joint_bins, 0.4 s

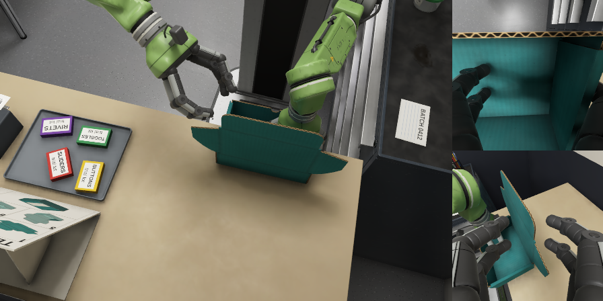R joints 7 -13 91 37 93 -113 71, 577 -47 271, 30 80 -53, 92 -39 -8, 47, tips 18 -31 147, 18 32 147, -18 32 147, -18 -32 146. L joints -12 -18 75 44 41 -126 -34, 489 124 20, 2 5 -100, 0 100 5, 97, tips 18 57 146, 18 -56 146, -18 -61 147, -18 60 146. Torso joints 701. Base. Camera 965 71 841, -45 -11 -88, -27 96 2

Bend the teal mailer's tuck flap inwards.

113 134 117 120 109 155 112 15 128 142 124 128 110 122 128 110 122 128 146 122 126 116 126 147 119 139 123 196 128 128 129 128 128 128 128 128 128 128 127 128 128 128 128 128
